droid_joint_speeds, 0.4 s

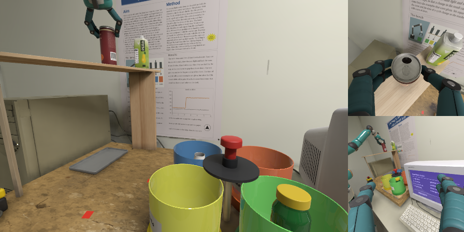R joints 8 30 51 119 -66 89 -125, 346 -343 304, 54 84 -7, 83 -55 -14, 126, tips 0 -75 146, 12 74 147, -12 74 147. L joints 98 80 -45 58 -125 88 -59, 591 623 514, 56 47 -68, 63 -77 -1, 53, tips 0 36 146, 12 -33 147, -12 -34 146. Torso joints 473. Base. Head 33 10. Camera 186 50 302, 83 53 -18, 54 -84 0

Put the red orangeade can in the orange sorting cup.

[0.00, 0.00, 0.00, 0.00, 0.00, 0.00, 0.00, 0.00, 0.000, 0.000, 0.000, 0.000, 0.000, 0.000, 0.000, 0.000, 0.000, 0.01, 0.00, 0.00, -0.01, 0.00, 0.00, 0.00, 0.72, 0.000, -0.014, -0.002, 0.000, 0.013, -0.001, 0.000, 0.013, -0.001, 0.000, 0.000, 0.000, 0.000, 0.00, 0.00]
